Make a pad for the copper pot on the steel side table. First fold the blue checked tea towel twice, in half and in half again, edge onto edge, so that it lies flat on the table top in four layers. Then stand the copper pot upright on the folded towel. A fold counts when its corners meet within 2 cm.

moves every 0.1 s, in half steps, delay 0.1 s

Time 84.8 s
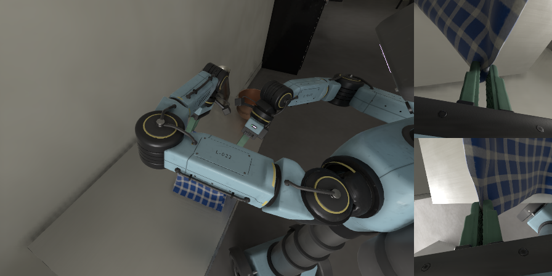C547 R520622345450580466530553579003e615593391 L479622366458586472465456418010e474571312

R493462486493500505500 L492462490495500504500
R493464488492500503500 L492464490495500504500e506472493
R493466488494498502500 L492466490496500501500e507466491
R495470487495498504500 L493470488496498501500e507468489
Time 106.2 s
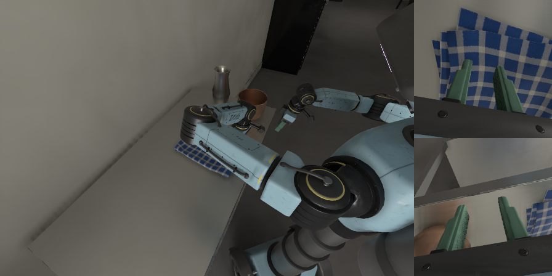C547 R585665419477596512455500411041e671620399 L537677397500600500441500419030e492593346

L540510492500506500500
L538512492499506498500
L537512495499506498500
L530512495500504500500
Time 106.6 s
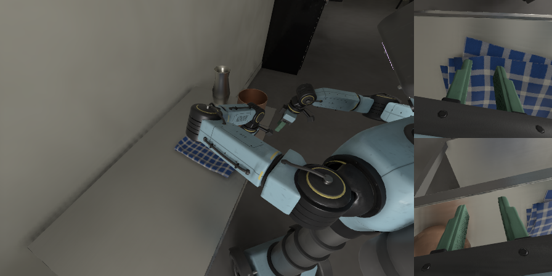C547 R585666419477597512455500411041e671620399 L546680396500600499437500422030e495595349

L522510496500504500500
L516506496
L508502499
hold
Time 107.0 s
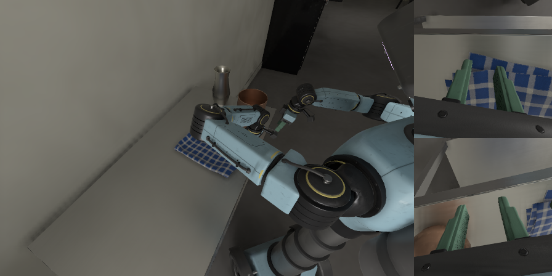C547 R585665419477596512455500411041e671620399 L549681395500600499436500423030e497596350

hold
hold
L500504500
L500508500
L500512500500502500500
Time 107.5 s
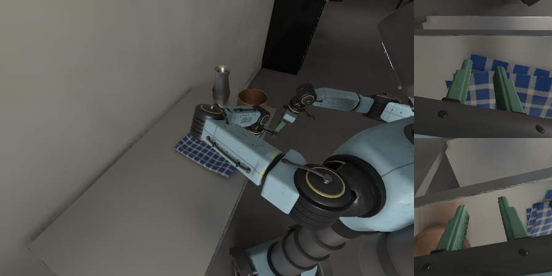C547 R585665419477596512455500411041e671620399 L549682395500600499436500423030e497596351

L499512498
L499512498
L499512498
L500512500503502501500
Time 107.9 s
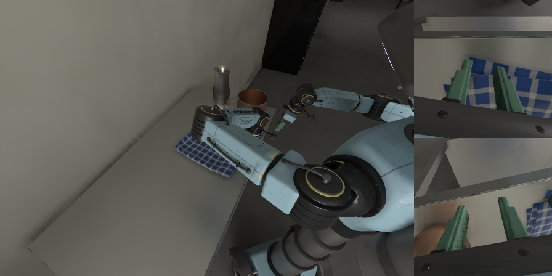C547 R585665419477596512455500411041e671620399 L549684395500600499435500424030e498598351

L500512500
L499512498
L498510501
L498508501
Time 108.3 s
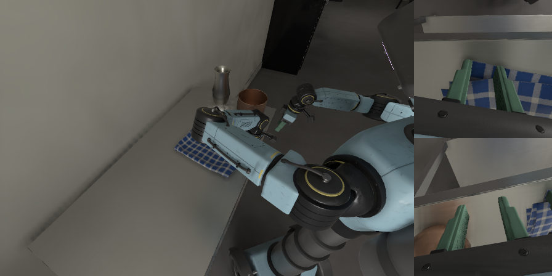C547 R585665419477596512455500411041e671620399 L549687395500600500435500424030e498599351

L500504500500502500500
hold
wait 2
L500502500
L500504500
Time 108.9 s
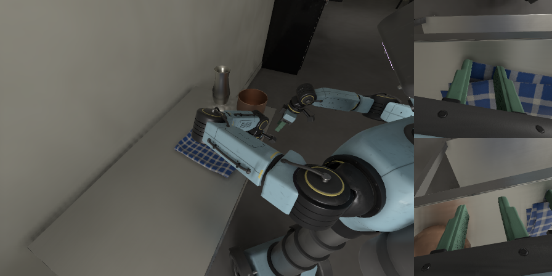C547 R585665419477596512455500411041e671620399 L549687395500600500434500425030e498600351

L500506500
L500506500
L500506500
L500506500
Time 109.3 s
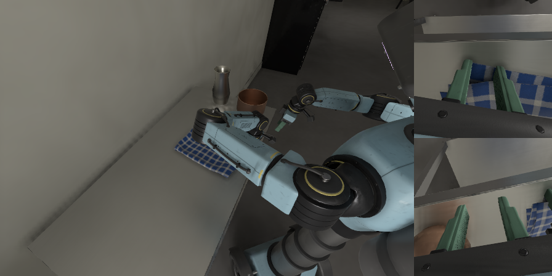C547 R585665419477596512455500411041e671620399 L549688395500600500434500425030e498600351

hold
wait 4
L499504498500500500492
hold
L500506500
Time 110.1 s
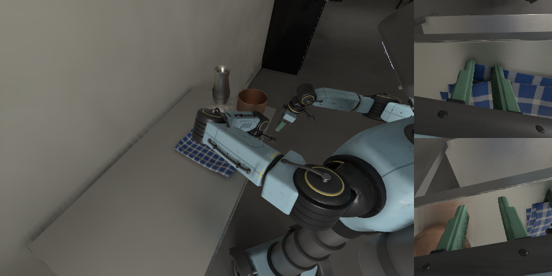C547 R585665419477596512455500411041e671620399 L549688395500600500434500425022e498600351

hold
L500504500499500498491
hold
hold
L499506498
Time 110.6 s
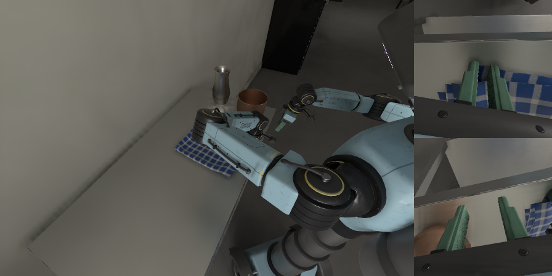C547 R585665419477596512455500411041e671620399 L549688395500600500434500425014e498600351

L499506498500500500493
L500506500500500500493
L500504500500500500495
hold
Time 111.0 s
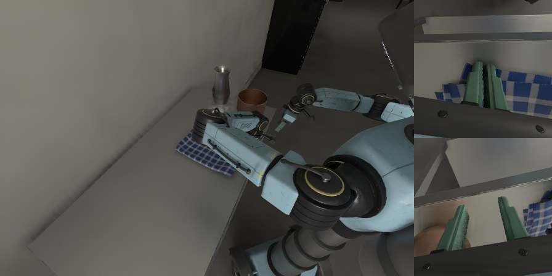C547 R585665419477596512455500411041e671620399 L549688395500600500434500425001e498600351

hold
hold
L500506500
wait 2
L500496500
L500492500498498501500
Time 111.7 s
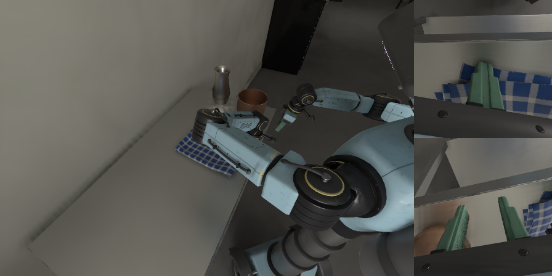C547 R585665419477596512455500411041e671620399 L549688395500600500434500425000e498600351

L500490500
L500490500500498500540
L498490501500496500540
L498492501500496500540
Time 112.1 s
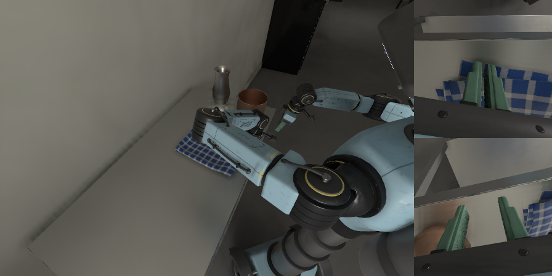C547 R585665419477596512455500411041e671620399 L549686395500600500436500423020e498599350

L498494501500494500538
L497496499500492500500
L495496498500490500500
L494498496500490500500
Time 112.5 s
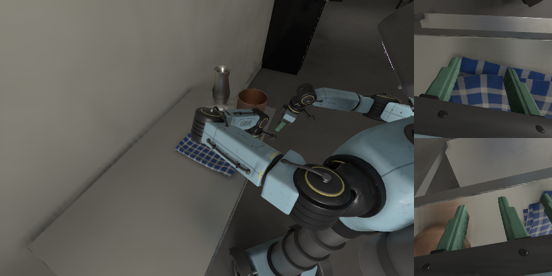C547 R585665419477596512455500411041e671620399 L548685394500600500440500420058e497599350

L497500497500492500500
hold
hold
hold
L499504498
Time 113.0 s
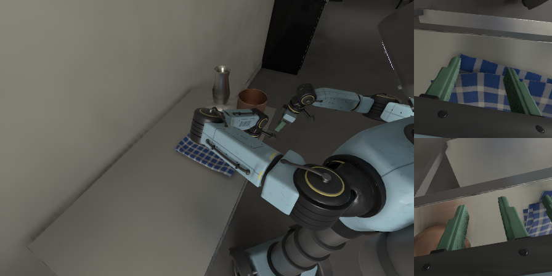C547 R585665419477596512455500411041e671620399 L548685394500600500443500418058e497599349

L499508496
L499510496
L499510496
L499508496500498500500
